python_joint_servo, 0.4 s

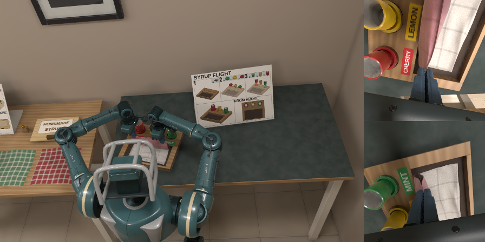R joints 103 5 -89 78 -79 94 -13, 460 43 103, 2 0 -100, -100 6 -2, 2. L joints 107 44 -95 99 102 -95 -39, 469 200 103, 2 0 -100, -100 6 -2, 2. Torso joints 256. Base. Camera -569 -455 1547, 61 23 -76, 24 -97 -10
right.servo_j([1.805, 0.093, -1.559, 1.366, -1.372, 1.643, -0.233])
right.gripper.move(0.002)
left.servo_j([1.869, 0.774, -1.651, 1.728, 1.780, -1.654, -0.674])
left.gripper.move(0.002)
torso.move(0.256)
base.move(0.000, 0.000, 0.000)

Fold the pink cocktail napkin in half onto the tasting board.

right.servo_j([1.809, 0.126, -1.578, 1.517, -1.428, 1.589, -0.126])
right.gripper.move(0.003)
left.servo_j([1.876, 0.845, -1.676, 1.881, 1.721, -1.577, -0.597])
left.gripper.move(0.003)
torso.move(0.257)
